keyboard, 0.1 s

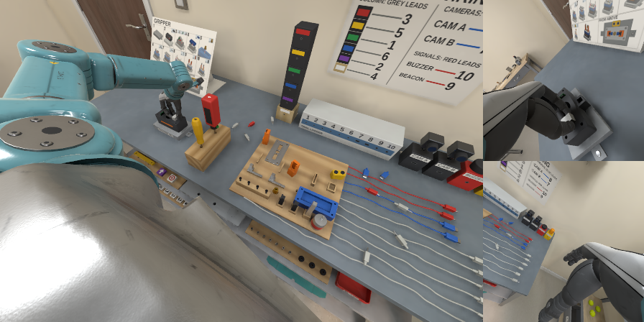R 547 165 -163, 0 100 0, 71 0 71, 96, tips 15 -12 123, 21 106 124, 4 106 125. L -273 487 616, 0 100 -2, 85 -1 -53, 13, tips 15 -32 124, 21 -59 125, 4 -59 125. Base. Head 45 52. Camera 570, 0 79 61, 100 0 0

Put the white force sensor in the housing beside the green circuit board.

L> z2 thumb 0 1 0 index 0 -1 0 middle 0 -1 0
